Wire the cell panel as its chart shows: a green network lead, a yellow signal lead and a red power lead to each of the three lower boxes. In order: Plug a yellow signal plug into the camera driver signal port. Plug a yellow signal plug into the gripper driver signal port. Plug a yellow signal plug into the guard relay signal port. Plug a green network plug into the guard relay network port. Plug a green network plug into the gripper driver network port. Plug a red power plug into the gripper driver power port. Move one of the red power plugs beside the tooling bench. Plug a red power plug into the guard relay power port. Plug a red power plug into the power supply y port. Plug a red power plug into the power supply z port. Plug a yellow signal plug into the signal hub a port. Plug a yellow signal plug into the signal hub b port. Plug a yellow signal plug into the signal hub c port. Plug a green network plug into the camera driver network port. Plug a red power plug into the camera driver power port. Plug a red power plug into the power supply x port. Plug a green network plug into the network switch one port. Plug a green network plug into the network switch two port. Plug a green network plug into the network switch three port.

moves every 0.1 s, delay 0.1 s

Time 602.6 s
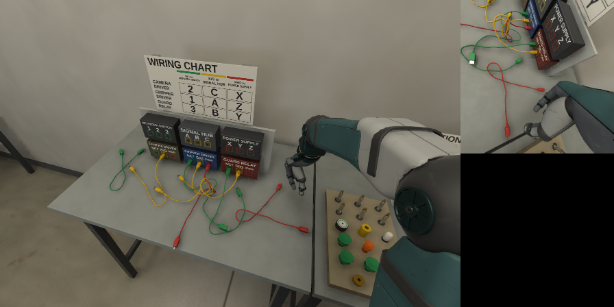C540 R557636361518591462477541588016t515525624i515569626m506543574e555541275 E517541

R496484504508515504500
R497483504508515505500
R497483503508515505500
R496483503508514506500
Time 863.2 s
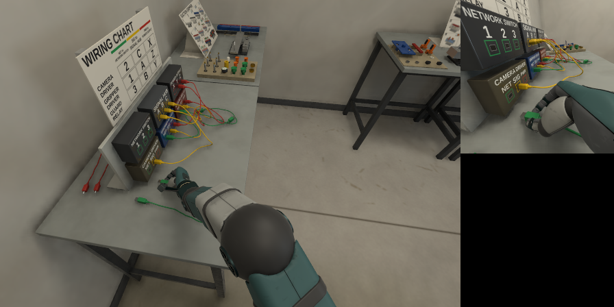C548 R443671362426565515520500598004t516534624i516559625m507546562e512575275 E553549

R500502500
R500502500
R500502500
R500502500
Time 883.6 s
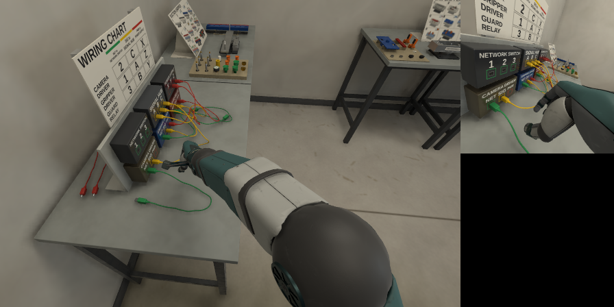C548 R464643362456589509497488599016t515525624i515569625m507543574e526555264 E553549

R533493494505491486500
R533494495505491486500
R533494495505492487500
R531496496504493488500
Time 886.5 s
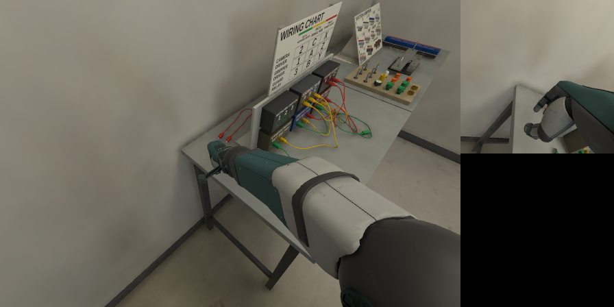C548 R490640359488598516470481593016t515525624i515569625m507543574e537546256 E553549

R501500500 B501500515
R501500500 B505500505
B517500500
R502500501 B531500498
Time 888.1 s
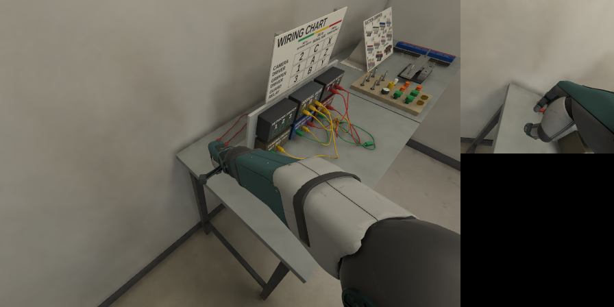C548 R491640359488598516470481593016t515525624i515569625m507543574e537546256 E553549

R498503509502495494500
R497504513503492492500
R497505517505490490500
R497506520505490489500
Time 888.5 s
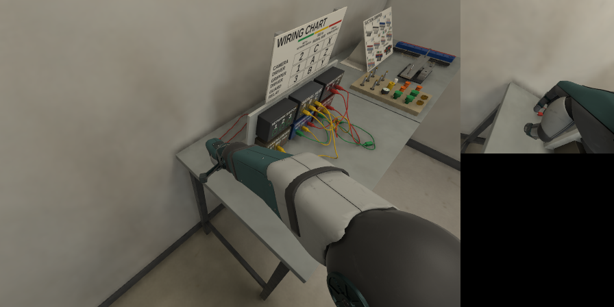C548 R490641364496598519460480589016t515525624i515569625m507543574e536548259 E553549

R498508522505490489500
R499509524506489488500
R500511525506489488500
R499513525506490489500
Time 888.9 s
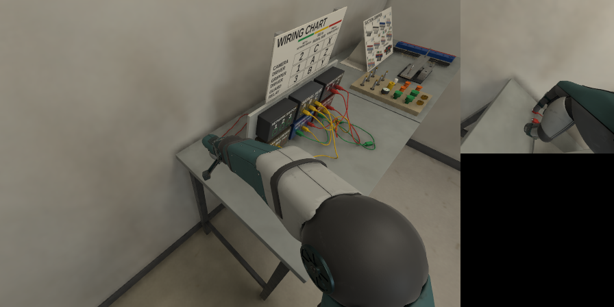C548 R490645373508596527443482580016t515525624i515569625m507543574e533554266 E553549

R499514526506490489500
R500514526506490489500
R501513526505491489500
R502513525505492490500
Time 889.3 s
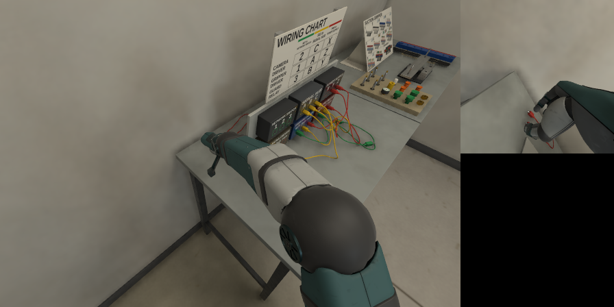C548 R490650385519591536430487570016t515525624i515569625m507543574e531562274 E553549

R503514525505493491500
R505515525505494492500
R507515525505494492500
R508515525504495492500
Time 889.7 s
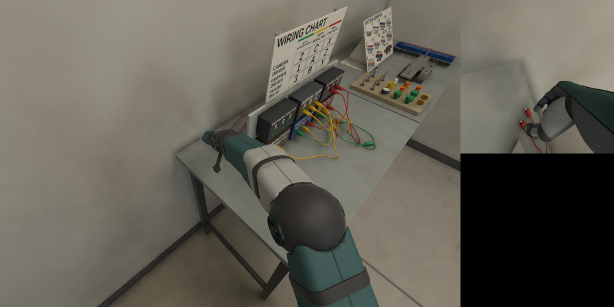C548 R492656396527586544422493562016t515525624i515569625m507543574e529572281 E553549

R508516525504496493500
R508516524504496494500
R508514522503497495500
R507511519503497495500
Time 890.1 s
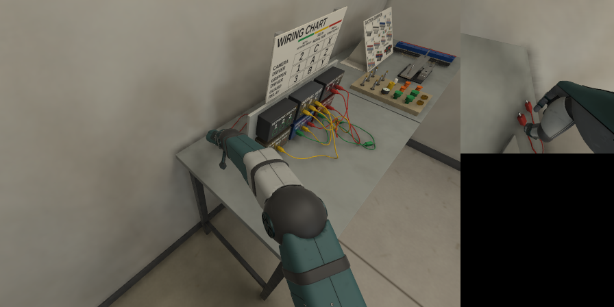C548 R495663406532580550417498556016t515525624i515569625m507543574e529584288 E553549

R505509514
R503507509502499498500
hold
R500501501
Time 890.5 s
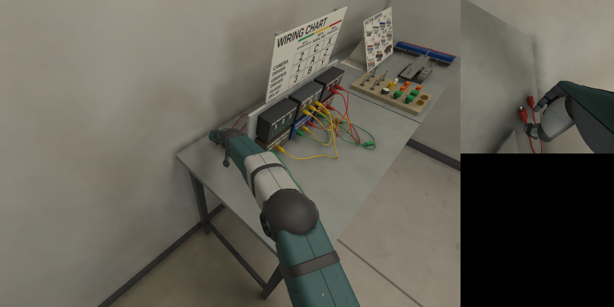C548 R497666412534578553416500554016t515525624i515569625m507543574e530592291 E553549

R500499500500500500500
R500500500
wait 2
R500502500
R499504500
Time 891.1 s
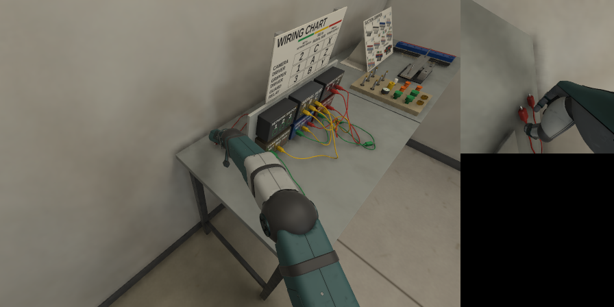C548 R497666412534578553416500554016t515525624i515569625m507543574e530593292 E553549

R499505500
R499505500499500500500
R499505501
R499505501
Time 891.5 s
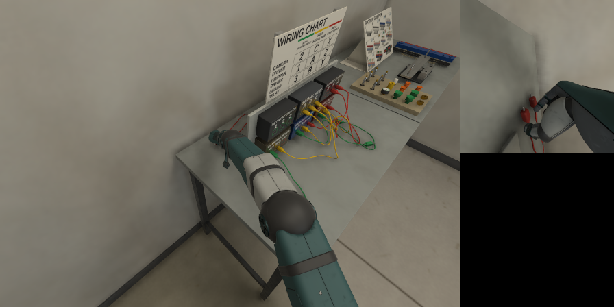C548 R497668412534578552416500554016t515525624i515569625m507543574e529595292 E553549

R499504501
R500503500
R500502500
R500502500
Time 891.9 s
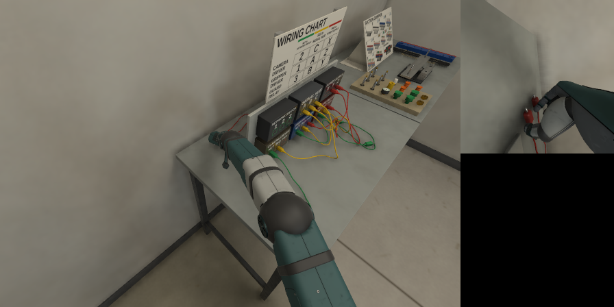C548 R496670412534578552416501554016t515525624i515569625m507543574e529597292 E553549

R500502500
R500502500
hold
R500501500
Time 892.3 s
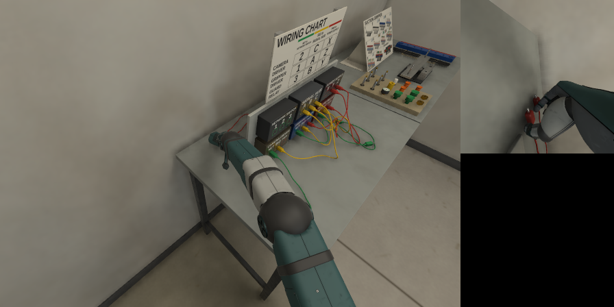C548 R496671412534578552416501554016t515525624i515569625m507543574e529597293 E553549

R501502500
R501503500
R500500500t500500501
R500499500
hold
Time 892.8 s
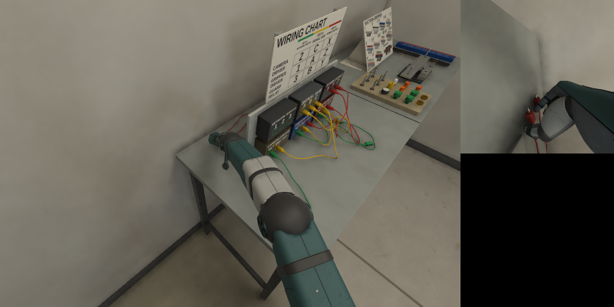C548 R496671412534578552416500554016t515525624i515568625m507543574e529598293 E553549

Ri500500501
hold
hold
R502500498
R503500495t500506499i500492499
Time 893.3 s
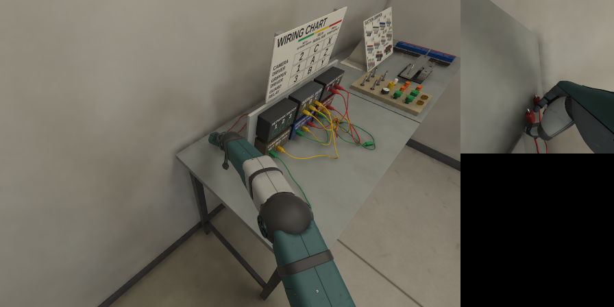C548 R496671412534578552416501554016t515525625i515568626m507543574e529597293 E553549

hold
Rt500506500i501493500
Ri501495500
Rt500503500i501495500
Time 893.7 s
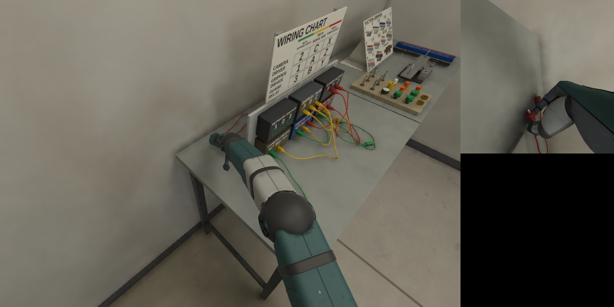C548 R497671411534578552416501554006t515531624i516561626m507543574e529595292 E553549

Rt500501499i500498499
Rt500505498i500495498m500500499
Rt501508498i501492497m500500497
hold
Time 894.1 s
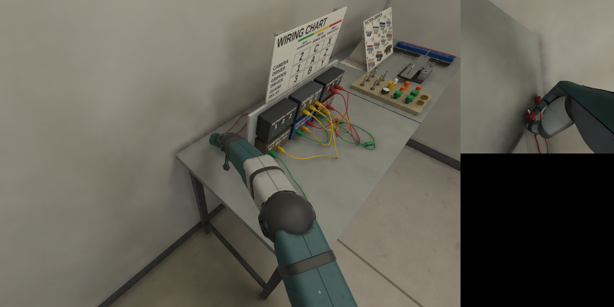C548 R497671411534578552416501554005t515531624i516559625m507543574e529595292 E553549

Rm500500497
Rm500500497
Rm500500497
Rm500500497
hold
Rm500500497
hold
Rm500500497
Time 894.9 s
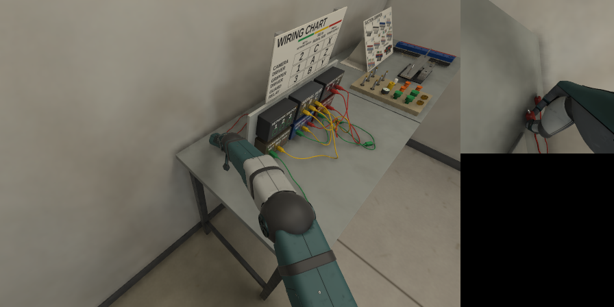C548 R497671411534578552416501554004t515532624i516559625m507544566e529595292 E553549

hold
R499500500
Rt500507498m500501498
hold
hold
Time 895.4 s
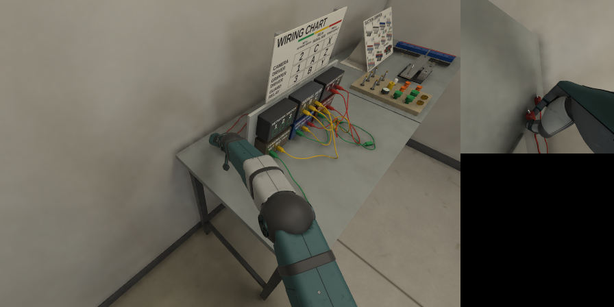C548 R497671411534578552416501554005t515532624i516559625m507544563e529596292 E553549

R499499497501500500500
R497499494
R494498490501499500500
R492499486500498500500
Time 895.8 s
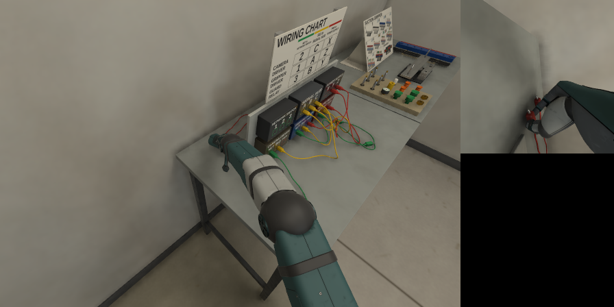C548 R496671410534578553416500554005t515532624i516559625m507545563e529594292 E553549

R491498483
R490498481499499501500
R489498481497500502500
R488498480494502503500
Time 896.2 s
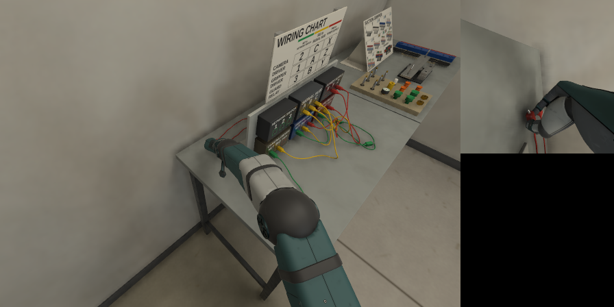C548 R492670403532578553415499552005t515532624i516559625m507545563e528587289 E553549

R489499480492504505500
R491499480491506506500
R492500482490508507500
R493499485490509507500
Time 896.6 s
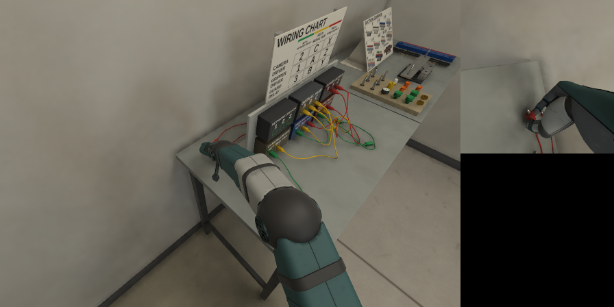C548 R488670394529586542418499558005t515532624i516559625m507545563e526582286 E553549

R495499488490509507500
R497498490491510507500
R498498491492511508500
R500499492492511508500
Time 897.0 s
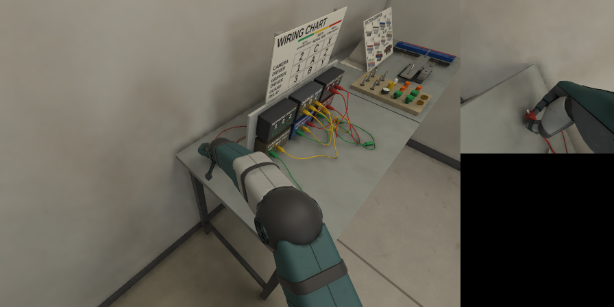C548 R485670389524594526427500569005t515532624i516559625m507545563e526580285 E553549

R500500493493511507500
R500500494493511507500
R500499494494512508500
R501499494495512508500
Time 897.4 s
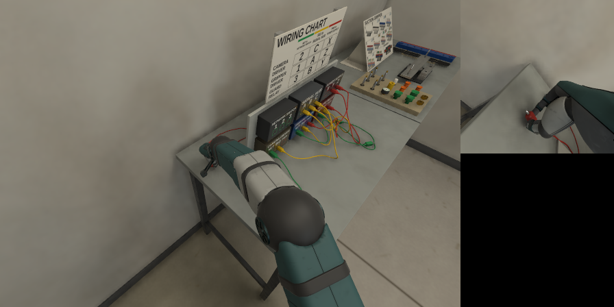C548 R485670385517598513439500580005t514532624i516559625m507545563e526579284 E553549

R502500495495512508500
R501501495495512508500
R501500495496512508500t503507498
R501499495496512508500
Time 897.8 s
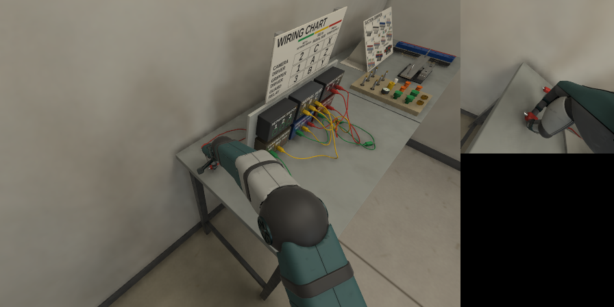C548 R485671383507600504455500589001t514534623i516556624m507545563e526578284 E553549

R502499495496512508500t502505499
R502500496497512508500
R502500496498512508500
R503500496498512509500
